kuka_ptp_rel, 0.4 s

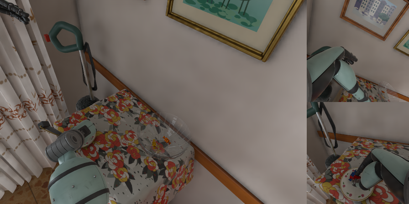R joints 57 29 -73 118 -146 62 -91, 476 72 932, -10 57 -82, 99 15 -2, 3, tips 15 34 125, 16 61 125, 6 44 65, -10 42 57. L joints 48 41 21 133 74 -109 85, 436 285 1282, 35 -79 -50, -92 -40 -1, 96, tips 15 12 123, 21 -106 124, 4 -106 125, -13 -107 122. Torso joints 414. Camera 363 -388 1527, 54 47 -70, 73 -68 10

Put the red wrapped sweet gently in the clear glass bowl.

R: PTP_REL {A1 13.49, A2 -0.60, A3 0.71, A4 0.59, A5 8.26, A6 13.19, A7 -5.45}
R: GRIP(0.0)
R: SET_thumb({thumb_x 0.5, thumb_y 0.7, thumb_z -0.3})
R: SET_middle({middle_x 0.1, middle_y 0.6, middle_z 1.1})
R: SET_ring({ring_x 0.0, ring_y 0.9, ring_z 0.3})
L: PTP_REL {A1 0.07, A2 0.01, A3 -0.09, A4 0.05, A5 -0.01, A6 -0.01, A7 0.09}
